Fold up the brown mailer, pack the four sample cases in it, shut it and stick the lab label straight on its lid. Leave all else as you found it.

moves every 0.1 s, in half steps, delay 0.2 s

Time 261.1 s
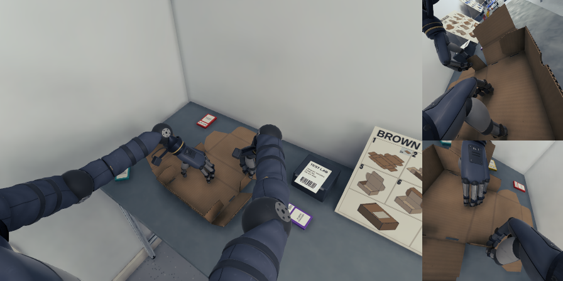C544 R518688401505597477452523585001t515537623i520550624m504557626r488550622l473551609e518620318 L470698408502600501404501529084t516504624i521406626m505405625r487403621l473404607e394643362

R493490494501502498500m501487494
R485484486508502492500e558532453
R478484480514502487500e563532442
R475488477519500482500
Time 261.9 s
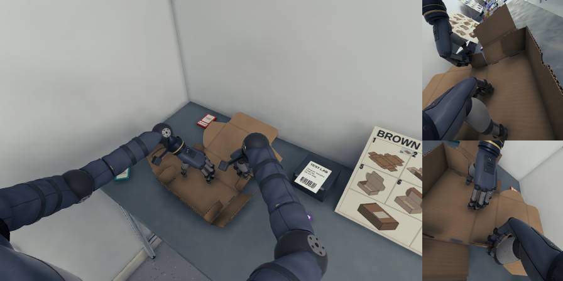C544 R512683395521598495455514588000t514538623i524549624m503557626r488548622l473550609e535630300 L470698408502600501404501529084t516504624i522406626m505405625r487403621l473404607e394643362

R473504478525500478500
R473508478525502478500
R475510479525502478500
R474514481525500476500t507523490i496488494
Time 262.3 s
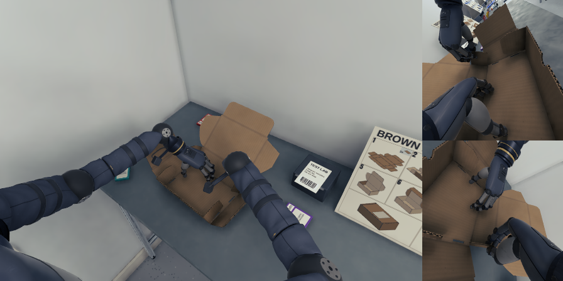C544 R508682391539591515457504590000t514539623i524548624m504556626r488548622l473550609e537636292 L470698407502600501404501529084t516504624i522406626m505405625r487403621l473404607e394643362

R476518481525500478500
R476522483522500481500
R479522486514500487500i493488493m501488494
R486520492506500493500 L491542502
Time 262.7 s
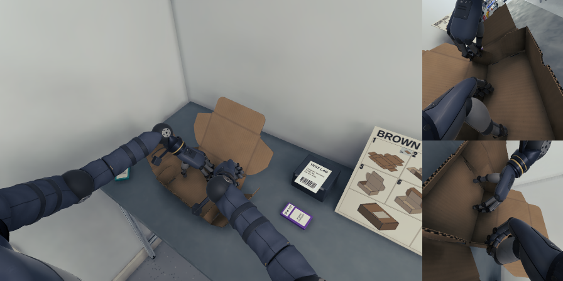C544 R504682387554578532457493590000t514538623i526547623m504556625r488548622l473550609e535643285 L470698407502600501404501529084t516504624i522406626m505405625r487403621l474405607e394643362

Rt508523489i494487493
R498514501 L493542502
Rt510523490i497487494
L493530502497494503500t500492501i500502500m500502501r500503500l496500500
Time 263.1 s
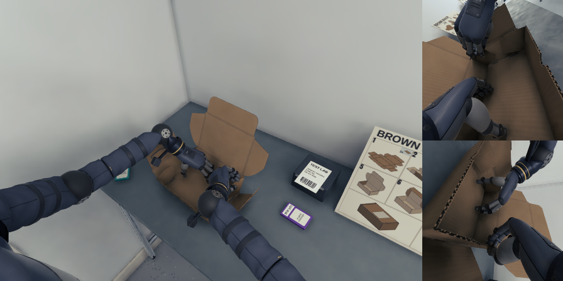C544 R502683386558573536456490589000t513539623i522548624m503556625r488548622l473550609e534645284 L470698407502600502404501529084t515504624i521406626m504404625r488403621l477405607e393644362

R498516501t511523490i499488495 L488492497496482499500t500483501i500506500m500504500
R496516499i502491496 L483450495497472495500t502473500i499512500m500507500
R493520494t514524489m501490495 L481412495501466490500t501502500i500499500m500501500
R494522490 L473400493503464488500l498497499
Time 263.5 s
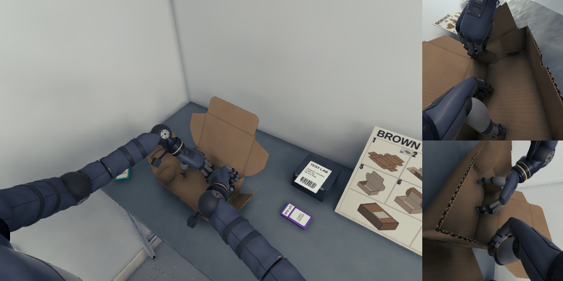C544 R502684386557574536456490589000t511538623i517549624m504554625r488548622l473550609e534646283 L469696407502600501402502522070t514493625i521410626m504407625r488406621l474408608e387646360

R497524489i501488494 L460406494503466488500
R500526492 L450414501503466490500
R500528494496502501500t513523490i499486493r500502501e499502498 L443422505501468490500
R500528494 L438428508501468490500
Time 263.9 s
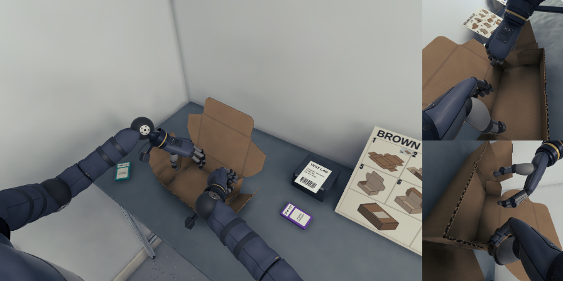C544 R500685385557573537456490589000t512539623i521550624m504554625r488546621l473550609e533646283 L462675406510599505401510497077t515499625i521407626m504407625r488406621l473407608e372647357

R502530492i496485492 L432442515503466490500
R502532492495502503500t505524490i494491496m501493498r499503501 L427462524503466490500
R502534492 L420484535501468490500
R502536492 L413500545501468490500
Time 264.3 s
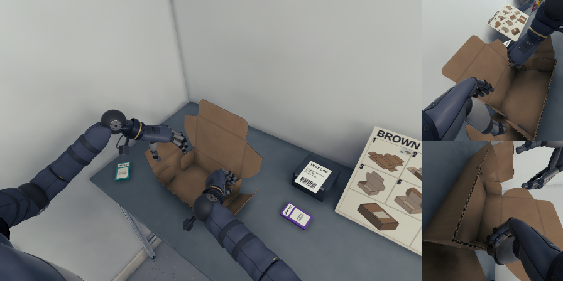C544 R499685384558573537456490589000t514539623i523549624m504554624r488545620l473550609e533647283 L448661408516598511406519473078t515500625i521407626m504407625r488406621l472406608e357646352

R502536494t506522490i498487494 L411508549503468490500
R502538494 L415516546503466490500
R504540493 L428530539503466490500
R504540493493504504500 L449550530502466492500
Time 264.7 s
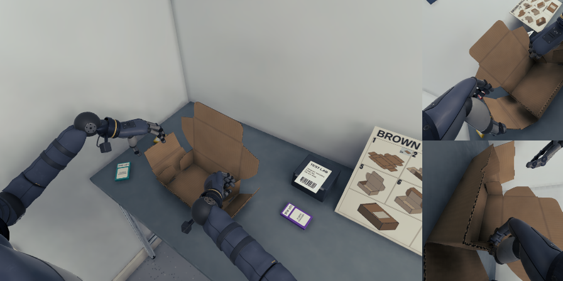C544 R498686383558572537457489589000t512541623i520552625m505555625r488545619l473550609e532648282 L429660416521596517417527452078t515500625i521407626m504407625r488406621l472406608e345646344

R507536496 L475576518502468492500
R509534498 L495584509502472492500
L503556503501482496500
L505522503
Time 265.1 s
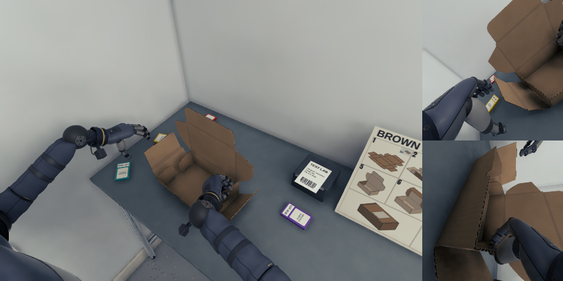C544 R496688382558573536458489590000t512541622i518552625m505555625r489541617l473550609e531649282 L419671421523594523433533434078t515500625i521407626m504407625r488406621l472406608e344652333

hold
R511532499
hold
hold
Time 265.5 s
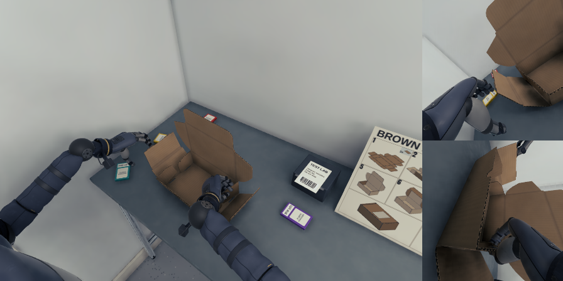C544 R496689382558573536458489590000t512541622i518552625m505555625r489541617l473550609e531649281 L419676421523594525437534430078t515500625i521407626m504407625r488406621l472406608e346654331

L505500503
L505500503
hold
hold
L515506483t500507500i500493500m500493500r500493500l500493497
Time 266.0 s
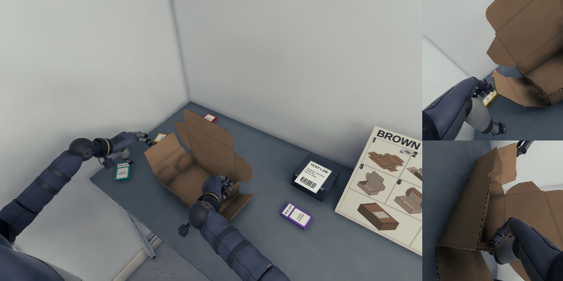C544 R496689382558573536458489590000t512541622i518552625m505555625r489541617l473550609e531649281 L419675421523594525437534430078t515500625i521407626m504407625r488406621l472406608e346654331

L529508462500500500500t500509499m500491500r500492500e512520470
L541498455i500494500r500493500l500493497e522524471
L548486461i500497500
L554486461i500498499
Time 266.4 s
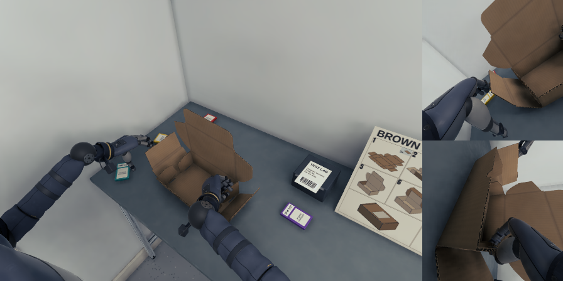C544 R496689382558573536458489590000t512541622i518552625m505555625r489541617l473550609e531649281 L424675414523594526437535431094t515508624i521399626m504398625r488399622l472400605e348657327

L555492457500500500500
L554508459505500495500
L549524463511502489500i500497499
L543538472519502482500i501496499
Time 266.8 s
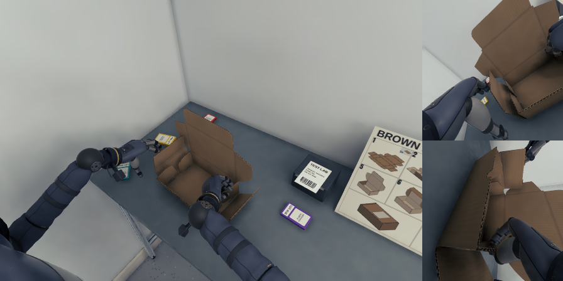C544 R496689382558573536458489590000t512541622i518552625m505555625r489541617l473550609e531649281 L434673405525593528438537431095t515509624i520400626m504398625r488398622l472398604e355662321

L532542482522500481500
L517532492514500487500i501496498
L508518500
Li501500500
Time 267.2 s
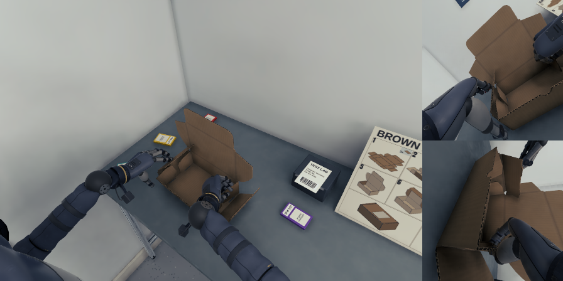C544 R496689381558573536458489590000t512541622i518552625m505555625r489541617l473550609e531649281 L441679400535585539443553437096t515509624i521396625m504398625r488398622l472398604e357665309

hold
L503506505i501500499
L504504507500500500500t500493501i501503500m500504500r500504500l500501500
L510500515503500497500t500485501i500511500m500512500r500512500l500507503
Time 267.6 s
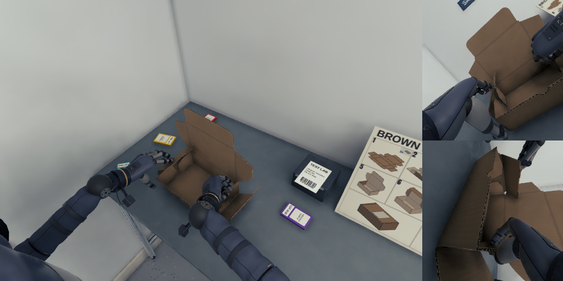C544 R496689382558573536458489590000t512541622i518552625m505555625r489541617l473550609e531649281 L441679400536585539443553437096t515509624i521396625m504398625r488398622l472398604e357665309

L517496521508500494500m500512500r500512500l500506503
L516500519511500490500t500491500i500509499m500511500r500510500l500506503
L510506511511500490500t500504500m500505500l500508503
L507508506508500494500i501506500
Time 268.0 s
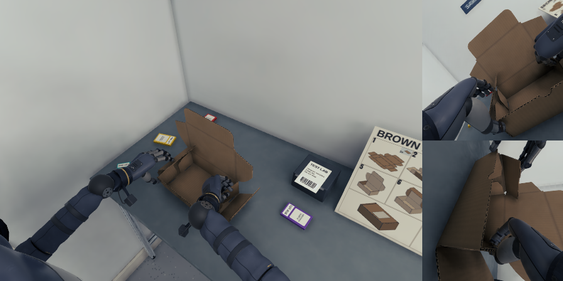C544 R496689382558573536458489590000t512541622i518552625m505555625r489541617l473550609e531649281 L443678402540580544446559440072t515496625i520407625m504411625r488410622l472405607e358665310

L505508503t501491500i501505501r500503500l500506501
L511516499503500505500t501486500r500501500l500501501
L514528495506500510500t501489500r500502500l500501500
L514536495509500513500r500502500l500502500
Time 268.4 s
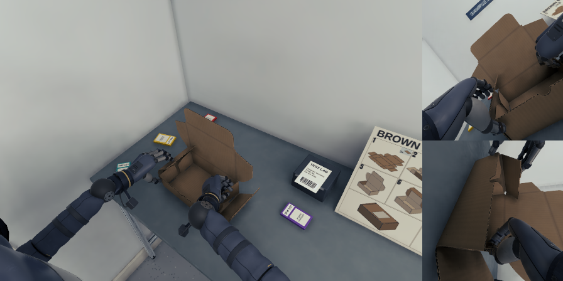C544 R496689382558573536458489590000t512541622i518552625m505555625r489541617l473550609e531649281 L444679402542577548447563443067t515493625i521409625m504413625r488414622l473412609e358666308

L510538501511502513500t500497500i500507500m500502500r500503500l500505500
L505534503508502510500l499501499
L502530507502500507500m500503500l499499498
L502528507i500504500m500502500l499497498
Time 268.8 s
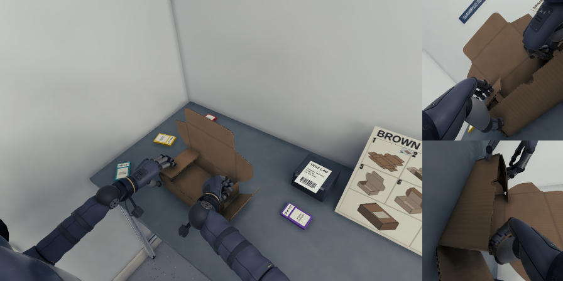C544 R496689381558573536458489590000t512541622i518552625m505555625r489541617l473550609e531649281 L445684401536576553442563449061t515488625i521411625m504413625r488417622l473419611e360666305

L502526507499500504500t501498500
L502524507
L504522507r500501500
Lt500501500r500501500
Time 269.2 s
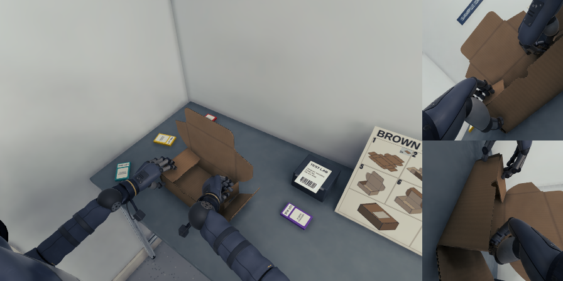C544 R496689381558573536458489590000t512541622i518552625m505555626r489541617l473550609e531649281 L445686401535576555442564450059t515487625i521414625m504411625r488415621l472416609e360667305

L504520507495500503500t500502500i500499500m500503500
Lt500503500r500501500
Lt500503500
R510530501t505517493i501488495m500493497r499505503 Lt500503500r500501501
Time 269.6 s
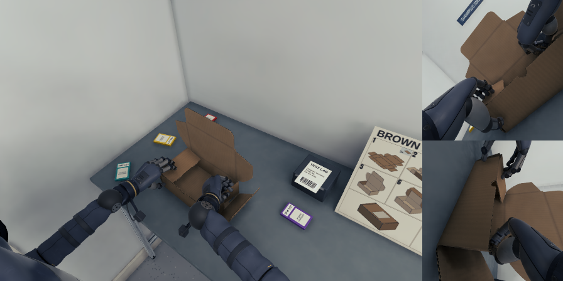C544 R496689381558573536458489590000t512541622i518552625m505555626r489541617l473550609e531649281 L445687401535575556442564450062t515488625i521413625m504411625r487414621l472416609e361667304

R510524501t502507498i501495499m500497499r500502501 Li500499500m500503501
R508516500t500499500i500501500m500501500r500501500l500501500 Lr500501500
R502498494t500498500i499502500m500502500r500502500l500502500 Lt500499500i500501500r500501500
R491478485t500497500i499503500m500503500r499504501l500504500 Lt501494500i500503500m501505500
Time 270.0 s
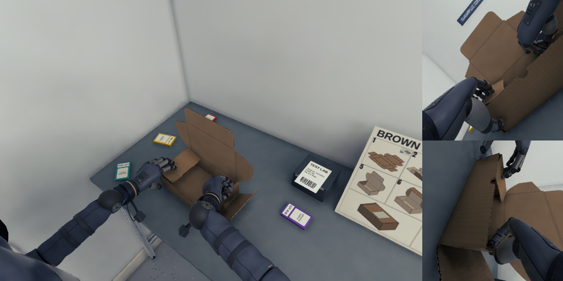C544 R497688381558573535458490590000t511540623i519553626m505556626r489541617l473550609e531649281 L445687401535575556442564450066t515492625i521412625m503410625r487413621l472416609e361667304

R483452479499498504500t501497500i499504500m500503500r499504501l500505500 Lm501506500
R482432473501496504500t502489501i500513500m500510500r498521503l499516500e524482496 Lt501494500r500501500
R494414467502494509500t503480501i501516500m500513499r498525503l499522500e538472489
R508404463503490513500t502481501i502519500m500517499r499527503l500520500e549466480 L499510502
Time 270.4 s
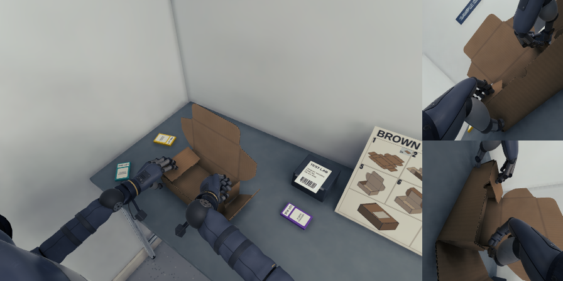C544 R494680376556575535457490590011t512535623i518559626m505562626r487550618l472558610e534647280 L445688402535576555441563450065t515490625i521413625m504408625r487411621l472416609e361667305

R536422452504490516500t502487501i502513500r501516502l500513500e565460449
R565448443504490516500i502507500r501510501l501508500
R587476436504488516500t501498500
R594496434505488514500
